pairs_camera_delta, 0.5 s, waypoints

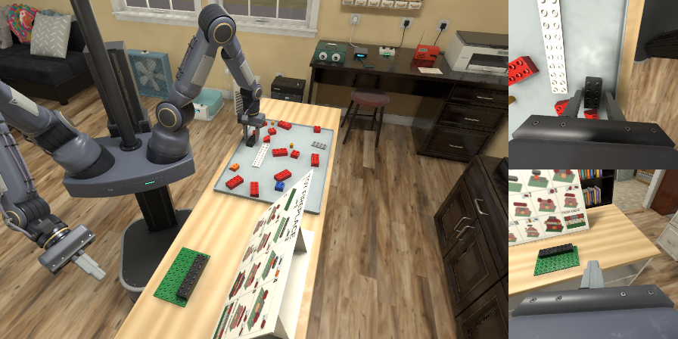R -372 253 676, 74 67 4, -49 58 -66, 0. L -13 -145 1261, 0 75 66, -93 -24 27, 43. Base. Camera 765, 0 -75 -66

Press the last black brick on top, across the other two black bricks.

R: position x=+0 y=+0 z=+0 grip=+1 | L: position x=+0 y=+9 z=+8 rotation rx=+0.0 ry=+0.0 rz=-0.1 | base forward=+0 left=+0 turn_left=+0.0
